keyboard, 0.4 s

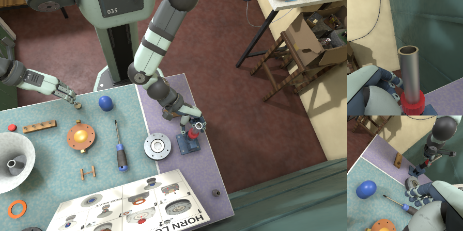R -295 608 285, 0 100 0, 99 0 -10, 81, tips 13 -10 103, 18 89 104, 3 89 105, -11 90 102. L 139 680 195, 18 74 -65, -96 0 -27, 34, tips 13 -8 104, 13 -71 105, 5 -37 62, -8 -33 55. Base. Camera 807, 10 93 35, 99 -10 0

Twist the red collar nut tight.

L> q1 x2 thumb 0 -2 0 index 0 4 0
